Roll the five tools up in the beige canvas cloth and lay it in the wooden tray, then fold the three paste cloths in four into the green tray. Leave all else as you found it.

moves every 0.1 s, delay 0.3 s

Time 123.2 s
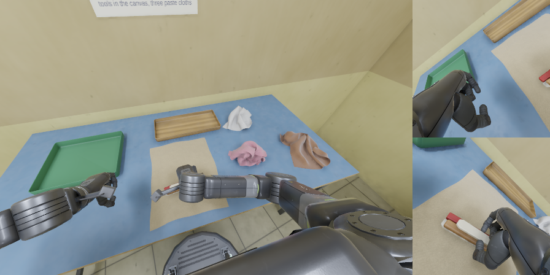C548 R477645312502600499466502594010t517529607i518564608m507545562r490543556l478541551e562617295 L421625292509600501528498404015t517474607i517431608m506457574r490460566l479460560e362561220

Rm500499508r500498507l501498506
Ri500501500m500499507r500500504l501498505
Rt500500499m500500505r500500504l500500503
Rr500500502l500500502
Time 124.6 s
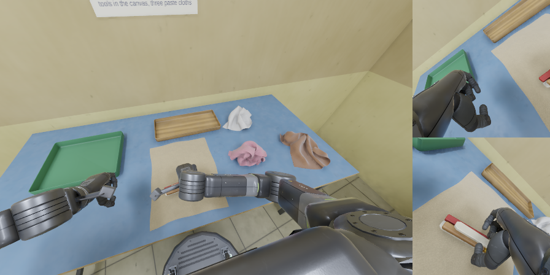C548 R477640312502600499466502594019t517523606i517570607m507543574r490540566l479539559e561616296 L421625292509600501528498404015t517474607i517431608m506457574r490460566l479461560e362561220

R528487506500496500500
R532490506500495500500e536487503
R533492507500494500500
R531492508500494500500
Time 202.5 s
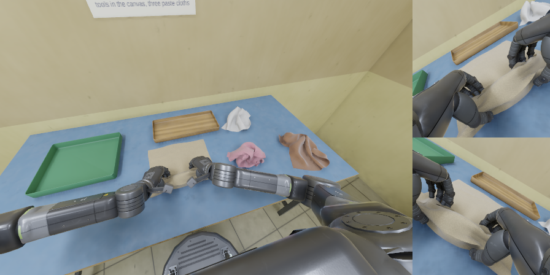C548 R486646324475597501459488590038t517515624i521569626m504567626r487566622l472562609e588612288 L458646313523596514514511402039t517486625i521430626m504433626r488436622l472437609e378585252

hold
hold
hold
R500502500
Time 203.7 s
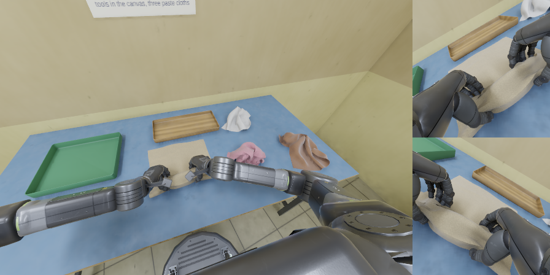C548 R486646324478597488458502591038t517515625i521569626m504567626r487566622l472562609e585609294 L458646313526597502515498401039t517486625i521430626m504433626r488436622l472437609e378580256

R500495503487500496500t499517498 L499495502487500497500t499486498i500508498
R499495504487501496500t499516498 L499495503486500496500t499487499
R499495504487500496500 L499496503487500496500i500507499
R499495503487500497500 L499496503487500496500t499488499
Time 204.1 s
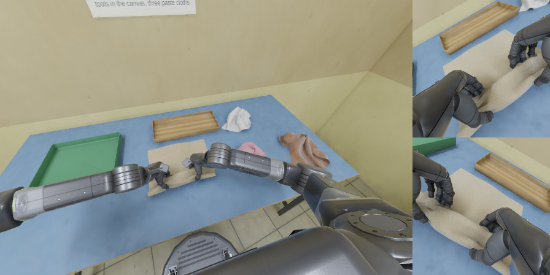C548 R486644324484594470459521589038t517515625i521569626m504567626r487566622l472562609e581606298 L458644312531594484514479403038t517486625i521431626m504433626r488435622l472438609e378575259

R499496503487500497500t499515498 L499497503487500496500t498489499m500503499r500501500
R499496503487500496500i500493499 L499496503487500496500l500501500
R499496503487500496500 L499496503487501496500t498490499i500506499
R499495503487500496500 L499496503487501497500t499491499e507495511
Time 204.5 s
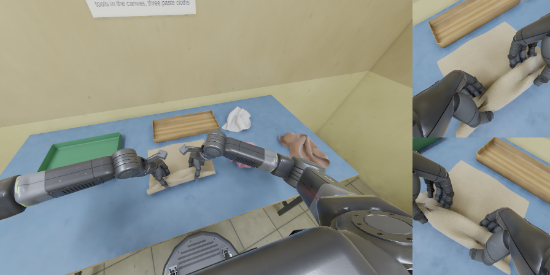C548 R486643324488589456460536584037t517515625i521568625m504567626r487566622l472562609e578605301 L458642313535589470513463408038t517485625i521431626m504433626r487435622l472438609e379572261

R499496503487500496500t499514498 L499497503486500497500t499492499i500505499e508497511
R499496504487500496500t499513499i499494499 L500497503487500496500
R499497504487500497500t499512499m500496499 L500497503487500496500
R499498503487500497500 L499497503487500496500t499493499
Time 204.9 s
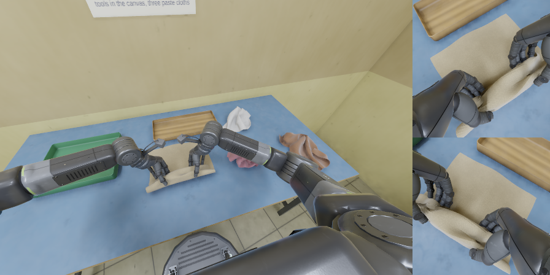C548 R485642325493579439463555575037t517515625i521568626m504567626r488566622l472562609e571603306 L457640314540578452510445417038t516486625i521431626m504433626r487435622l472439609e382570266

R499498503487500496500t499511499i500495499 L499497503487500496500
R499497503487500496500t499509499r500498499l500499500 L499498503487500496500
R499497503488500496500i500496499 L500498503488500497500t499492499r500502499
R499498503490500497500t499508499 L500498502490500498500t499490499i499506499
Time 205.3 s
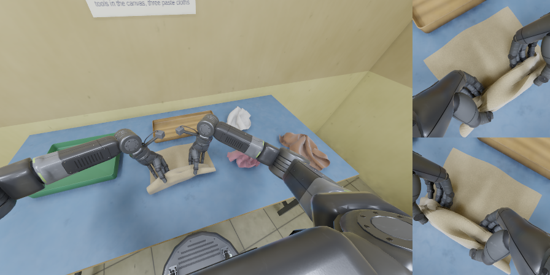C548 R485641326496568427466568565037t516515625i521568626m503567626r488565622l472562609e567602308 L457639315544568441507432427039t516486625i521431626m504433626r487435622l472439609e385572268

R499498501493500498500m501497499r500499500 L500498501493501498500t499489499
R500498500495500499500t499507499 L500498500495500498500
L500498500r500501500
Rt499509499 L501498499499500500500
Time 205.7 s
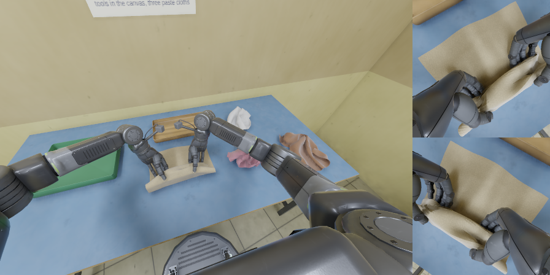C548 R485640326499555417470579553038t516515625i521569626m503566626r487565622l472561609e561600310 L457638316546555431504420440038t516486625i521431626m504433626r487436622l472439609e389573272

Rt499510499i500495499m500496499r500498499 Lt499490499
Rt499512499i500494499 L500499500t499491499
L500499500t499492499
Rt499511499
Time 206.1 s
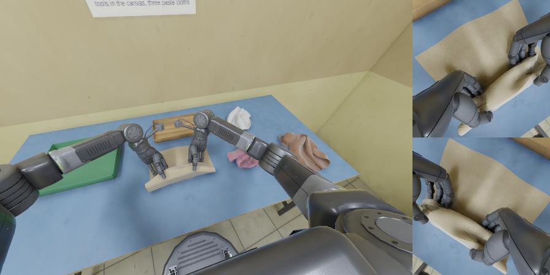C548 R485640326499551414470582549038t516515625i521569626m504566626r487565622l472561609e559600311 L457637316547551428502418443038t516485625i521431626m504433626r487435622l472439609e391574273

Rt499510499i500495499r500499500 Li500505499
Rt499509499
Rt499508499i500496499 L501499498
Rm500497499 Li500506499
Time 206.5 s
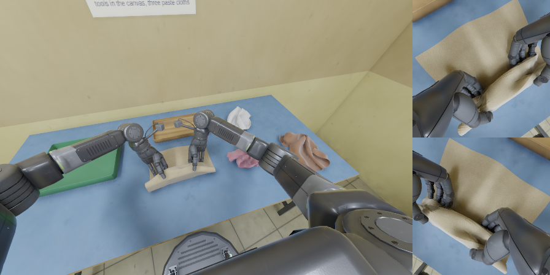C548 R485640326499551414470582549037t516515625i521569626m504567626r487566622l472561609e559600311 L457637316547551428502418443038t516486625i521431626m504433626r487435622l472439609e391574273

Rt499507499
hold
Rt499508499
Rt499510499i500495499m500496499
Rt499511499r500498499
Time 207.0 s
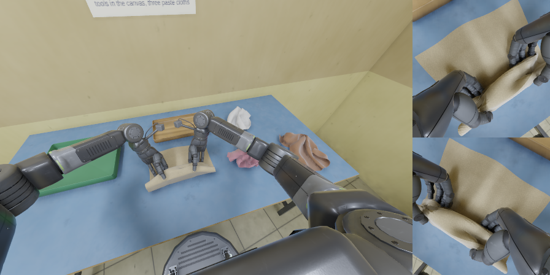C548 R485640326499551414470582549038t516515625i521569626m504567626r487565622l472561609e559600311 L457638316547551428503418443038t516486625i521431626m504433626r487436622l472439609e391574273

Ri500494499
hold
Rt499510499i500495499r501499500
Rt499509499
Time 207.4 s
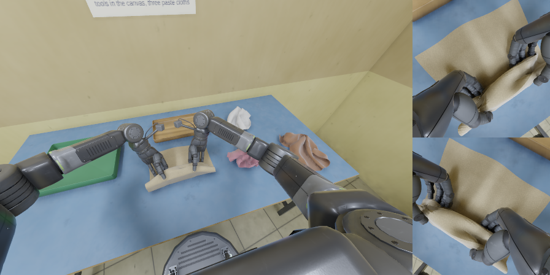C548 R485640326499551414470582549037t516515625i521569626m504566626r487565622l472561609e559600311 L457638316547551428503418443038t516486625i521431626m504433626r487436622l472439609e391574273

Rt499508499i500496499
hold
Rm500497499
hold
